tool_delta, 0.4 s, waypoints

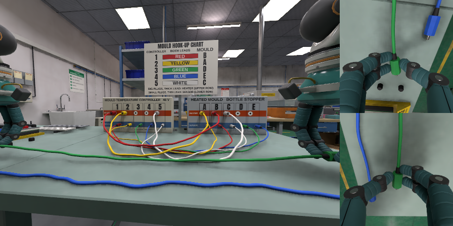R 292 81 200, 8 100 1, 1 -1 100, 10, tips 0 -13 145, 12 13 146, -12 16 147. L -414 80 255, -9 100 0, -3 0 -100, 10, tips 0 13 145, 12 -14 146, -12 -15 146. Base. Camera 121, 0 5 100, 100 0 0

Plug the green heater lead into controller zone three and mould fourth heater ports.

R500503490500500500490t500517492i500488496m500487495 L499496490500500500490t500489495i500508497m500509496 B500500500
